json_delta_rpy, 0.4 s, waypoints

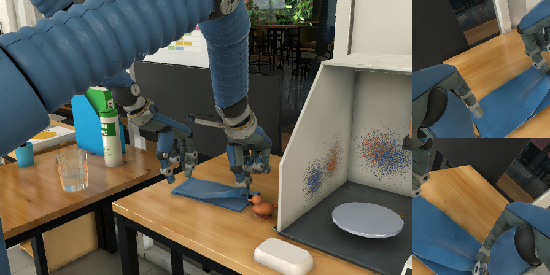R 835 -135 60, -5 -6 -100, 97 25 -6, 0, tips 27 62 197, 30 88 199, 11 72 101, -18 69 90. L 779 87 64, -6 -17 -98, -100 2 6, 27, tips 27 -38 198, 27 -112 200, 11 -70 119, -19 -64 107. Camera -74 -804 585, 71 64 -31, 66 -75 -3

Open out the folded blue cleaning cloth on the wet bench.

{"right": {"position": {"x": 0.2, "y": 0.1, "z": -0.2}, "rotation": {"roll": 0.0, "pitch": -0.1, "yaw": 0.0}, "thumb": {"thumb_x": 2.0, "thumb_y": 24.8, "thumb_z": -9.2}, "index": {"index_x": 4.0, "index_y": -22.9, "index_z": -9.3}, "middle": {"middle_x": 0.0, "middle_y": 0.0, "middle_z": -0.2}, "ring": {"ring_x": 0.0, "ring_y": 0.0, "ring_z": -0.1}}, "left": {"position": {"x": -6.6, "y": -3.8, "z": -32.9}, "rotation": {"roll": 0.2, "pitch": 0.7, "yaw": 1.9}, "thumb": {"thumb_x": 0.5, "thumb_y": 0.5, "thumb_z": -0.2}, "index": {"index_x": -0.3, "index_y": 0.1, "index_z": -0.1}, "middle": {"middle_x": 0.2, "middle_y": 0.3, "middle_z": -0.2}, "ring": {"ring_x": 0.0, "ring_y": -0.6, "ring_z": -0.4}}}
